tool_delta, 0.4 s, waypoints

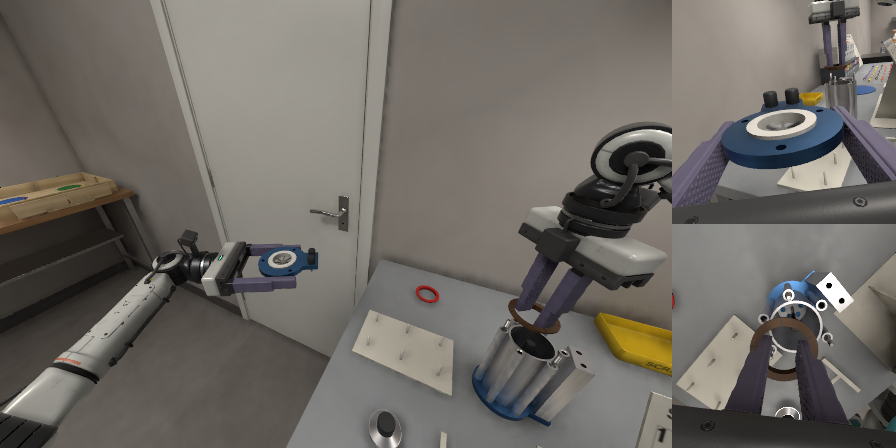R 330 311 259, 0 100 1, 14 1 -99, 26. L -94 320 395, 100 0 5, 5 0 -100, 100. Base. Camera 537, 0 48 88, 100 0 0

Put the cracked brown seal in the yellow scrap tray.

R522529500499500508504 L500499503499500500490 B504500532
